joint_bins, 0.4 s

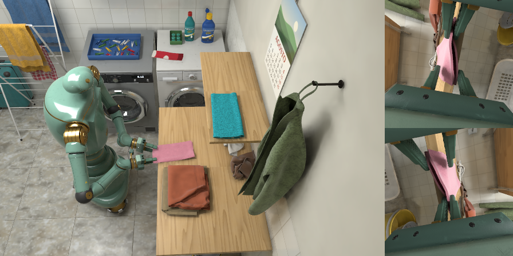R joints 14 55 -53 122 -42 -48 21, 471 -210 857, 95 25 -17, 17 4 99, 7. L joints 26 -2 -71 89 -39 -70 5, 470 -123 848, 95 -25 -18, -17 5 -98, 42. Torso joints 296. Base. Camera 599 -1167 2450, 6 60 -80, 100 -6 3

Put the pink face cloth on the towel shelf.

128 128 128 128 128 128 128 18 128 129 129 132 130 127 125 41 128 128 128 128
